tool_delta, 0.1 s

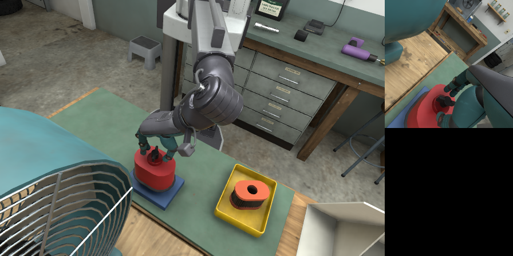R -29 455 352, 0 100 0, -91 0 41, 40, tips 14 20 122, 23 76 124, 6 75 123, -8 30 71, -18 31 64. Camera 610, 9 71 70, 99 -13 0

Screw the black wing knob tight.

R500500500500500500515t501492500i500507499m500508501r500501502l500500505
